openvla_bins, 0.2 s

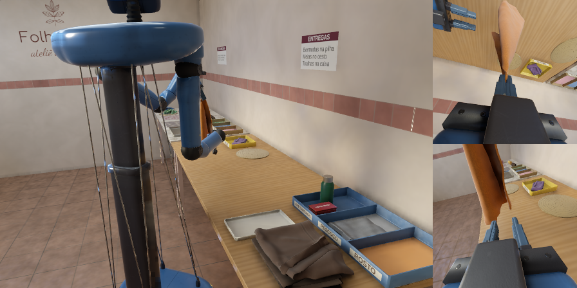R -22 -35 1918, -16 4 99, 98 -9 17, 32. L -83 -298 1986, 45 79 41, -38 -24 89, 3. Base. Camera 720, -4 -96 -28

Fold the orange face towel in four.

126 122 137 122 132 127 94 128 128 128 128 128 128 0 128 128 128
